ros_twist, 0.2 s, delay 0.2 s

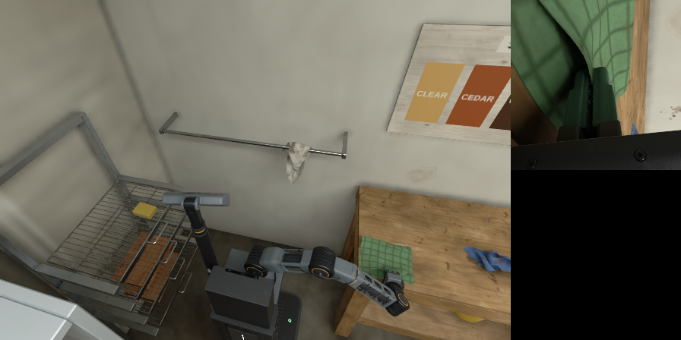R 184 -575 925, 93 0 -37, 37 1 93, 2. Camera -519 -208 2147, 69 23 -69, 27 -96 -5

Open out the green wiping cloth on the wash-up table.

twist: {linear: {x: -0.033, y: -0.001, z: -0.009}, angular: {x: 0.00, y: -0.08, z: 0.00}}
gripper: {position: 0.000}
